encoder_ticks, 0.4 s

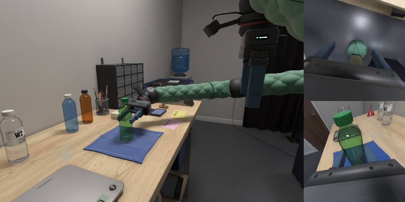R joints 76 24 -78 64 -37 46 -74, 1008 66 97, 11 95 -28, 99 -11 0, 52. L joints 81 50 -56 124 100 -115 75, 605 214 261, 0 0 -100, 0 -100 0, 110. Torso joints 642. Camera 659 604 336, 38 -89 -25, -92 -39 -1
2911,2315,1160,2781,1629,2573,1201,52,2970,2614,1410,3462,3191,734,2901,110,642

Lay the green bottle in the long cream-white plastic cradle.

2938,2322,1148,2794,1645,2569,1215,46,2970,2615,1410,3462,3191,735,2901,110,643
